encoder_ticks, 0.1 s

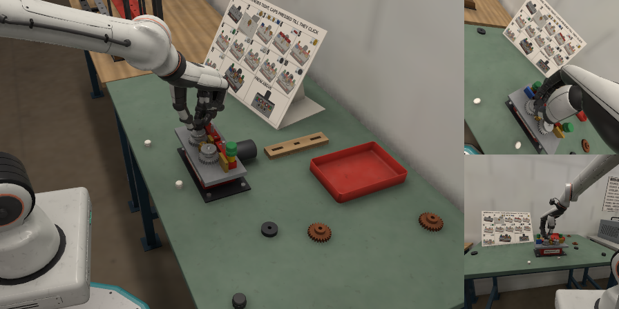R joints -19 -16 130 11 36 -40, 470 204 138, 0 1 -100, 81 58 1, 15, tips 22 48 176, 34 84 178, 9 86 177, -15 61 80, -31 60 72. Torso joints 392. Base. Camera 358 -676 755, 17 75 -64, 98 -22 0
1834,1868,3532,2176,2454,1590,15,22,48,176,34,84,178,9,86,177,-15,61,80,-31,60,72,392,0,0,2048

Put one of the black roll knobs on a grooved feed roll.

1827,1880,3521,2147,2468,1614,1,24,65,171,32,75,175,9,77,174,-15,61,79,-30,59,73,392,0,0,2048
